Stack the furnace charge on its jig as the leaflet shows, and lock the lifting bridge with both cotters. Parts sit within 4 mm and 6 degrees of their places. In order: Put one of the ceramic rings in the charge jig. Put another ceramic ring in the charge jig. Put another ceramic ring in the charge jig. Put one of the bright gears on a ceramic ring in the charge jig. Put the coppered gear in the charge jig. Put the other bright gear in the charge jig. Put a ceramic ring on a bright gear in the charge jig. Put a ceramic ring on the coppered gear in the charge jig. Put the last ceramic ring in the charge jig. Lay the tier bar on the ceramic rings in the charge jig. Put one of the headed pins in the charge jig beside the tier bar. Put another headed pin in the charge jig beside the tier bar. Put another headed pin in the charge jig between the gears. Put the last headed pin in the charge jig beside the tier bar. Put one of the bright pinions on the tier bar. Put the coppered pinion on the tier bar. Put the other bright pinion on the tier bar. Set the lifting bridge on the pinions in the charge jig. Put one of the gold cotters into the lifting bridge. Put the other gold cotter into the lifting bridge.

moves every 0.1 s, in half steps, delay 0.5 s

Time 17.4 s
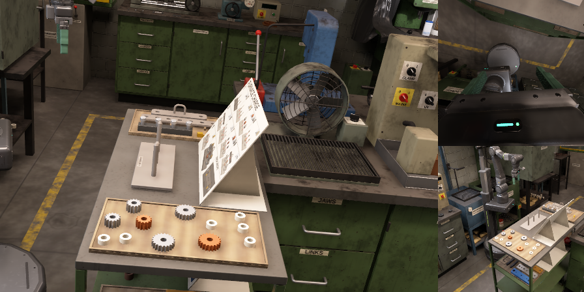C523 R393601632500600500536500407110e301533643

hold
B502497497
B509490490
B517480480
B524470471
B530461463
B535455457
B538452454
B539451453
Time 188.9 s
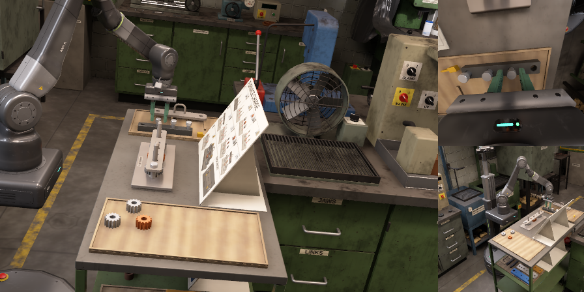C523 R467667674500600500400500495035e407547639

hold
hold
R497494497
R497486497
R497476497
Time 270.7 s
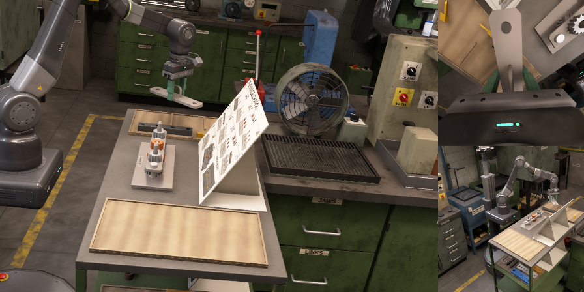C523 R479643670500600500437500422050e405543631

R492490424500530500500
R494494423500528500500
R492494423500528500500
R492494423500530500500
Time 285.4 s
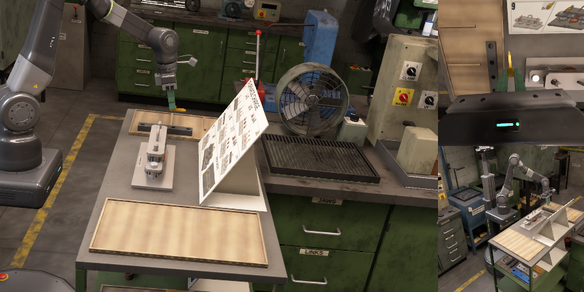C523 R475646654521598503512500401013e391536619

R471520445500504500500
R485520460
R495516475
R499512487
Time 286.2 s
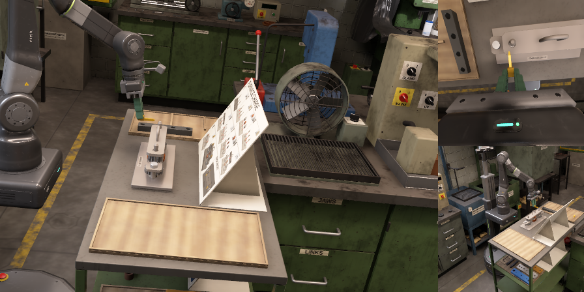C523 R456649628521598501505500400013e376533606

hold
hold
hold
R500500500
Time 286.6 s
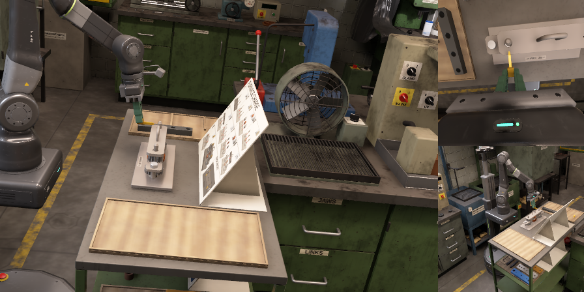C523 R456651627521598501505500400013e377533607

hold
hold
R500500500
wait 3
R500500500
R502502501
R504504501
R504504500
R505504498
R507502498
R506502500
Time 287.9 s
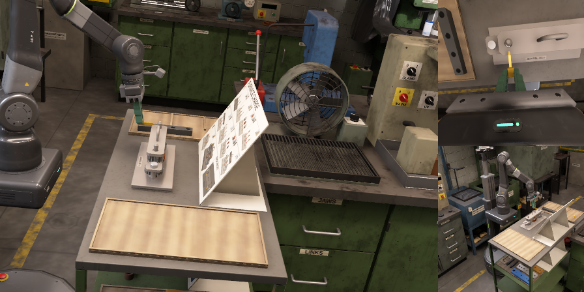C523 R456651627521598501505500400013e377533607

R506500502
R504500501
hold
hold
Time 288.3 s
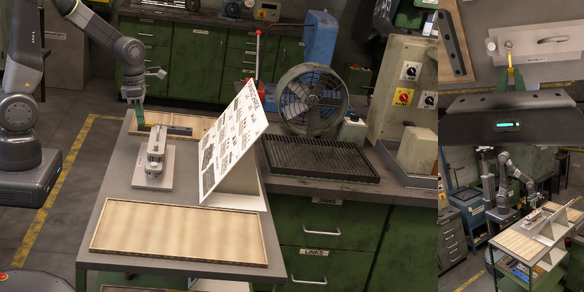C523 R458652627521598501505500400013e379533608

hold
R501498498
hold
R503498497
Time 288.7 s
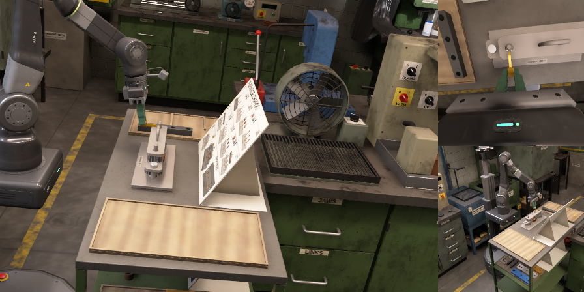C523 R458652628521598501505500400013e380533608

R505500498
R506502500
R506500500
R507498498
R509500499
R508500501
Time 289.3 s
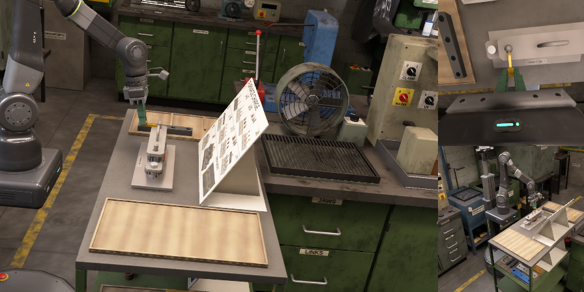C523 R459652627521598501505500400013e381533608

R508498501
R511498500500502500500
R513498500
R513498500
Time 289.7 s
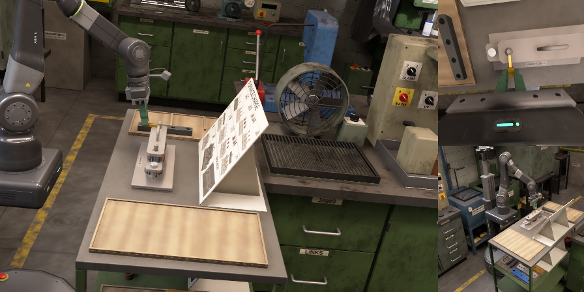C523 R461652627521598501506500400013e382533609

R511498500
R509500499
R509500499
R508498501
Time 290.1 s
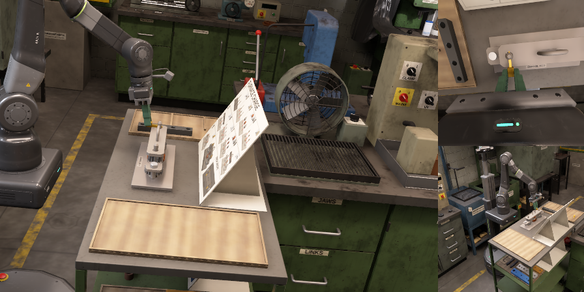C523 R464652628520598501505500400013e384534610

R506498500
hold
R500500500
hold
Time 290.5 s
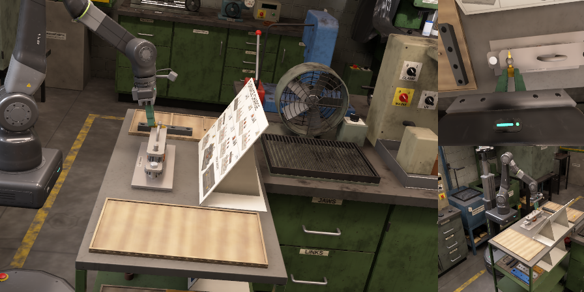C523 R466652628520598501505500400013e386534611

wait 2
R501498498
R503498499
R504500500
hold
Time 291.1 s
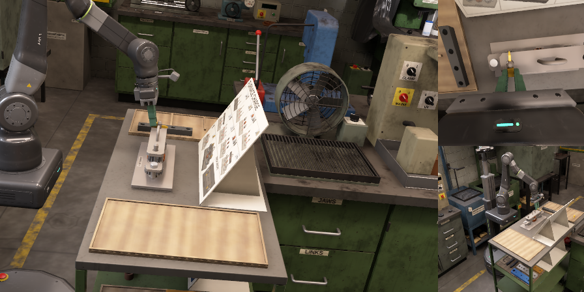C523 R467652628520598501505500400013e387534611

hold
R504500500501500498517
hold
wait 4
R498498499
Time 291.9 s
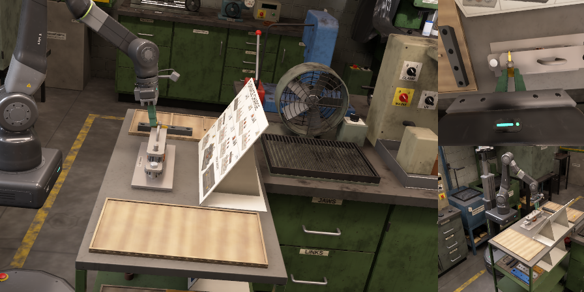C523 R467652628520598501505500400013e387534611

R498494499
R498488499
R496482499
R496476500
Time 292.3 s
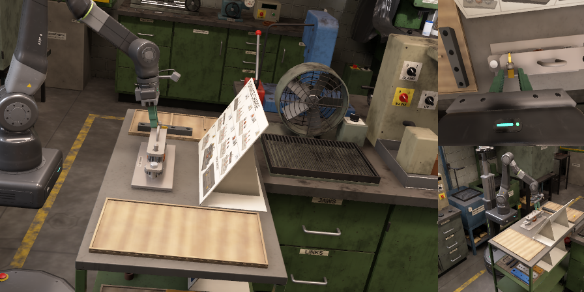C523 R468652628521598501505500400030e387534611

R495468502
R496468505
R497472508
R499478508
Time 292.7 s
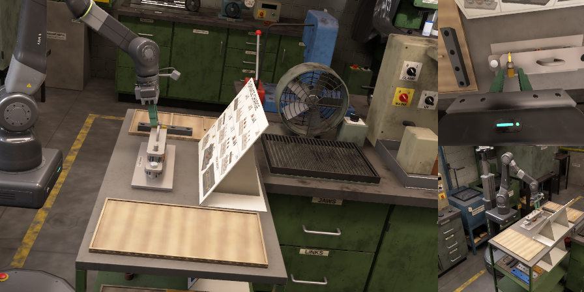C523 R467650628521598501505500400030e386534610

R500482506
R499488504
hold
hold
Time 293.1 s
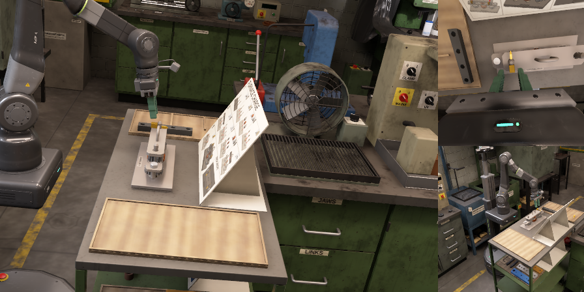C523 R467644629521598501505500400030e381533608

hold
R504500508499502502500
R508502518499506502500
R516504532499512502500
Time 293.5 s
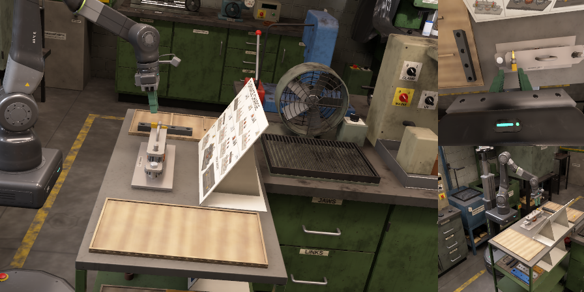C523 R467641630521598501505500400030e380533608

R522504544501516503500
R530504562501522503500
R536504575500526504500
R540508581502528505500
R543512580502530505500
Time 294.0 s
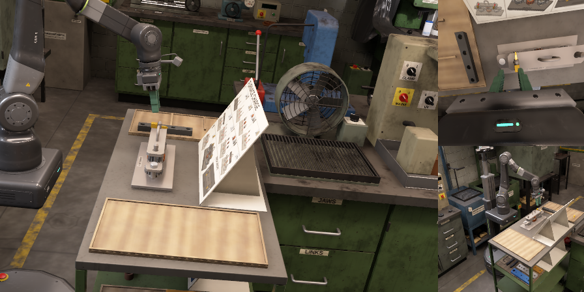C523 R469641634520598499500499400030e383534610

R547514575502532505500
R553516571503532503500
R557518564503532503500
R558518558505532504500
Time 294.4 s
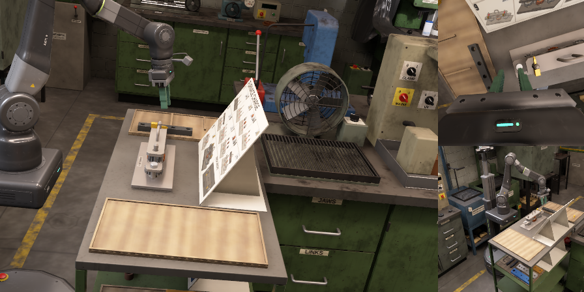C523 R477643650516599497481500402030e394537620

R561516555505532504500
R564516551503532503500
R564520551503532503500
R560520552505532504500
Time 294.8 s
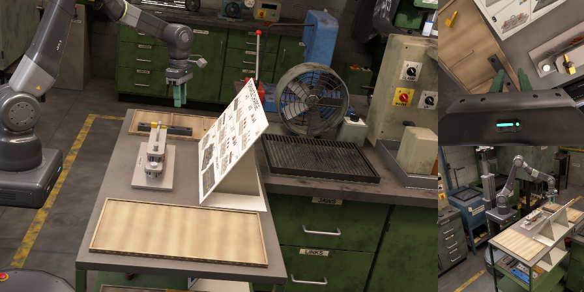C523 R488646665511599494457500409030e408545633

R557518549506532502500
R557518542506532502500
R557520536505530504500
R557522530503528503500
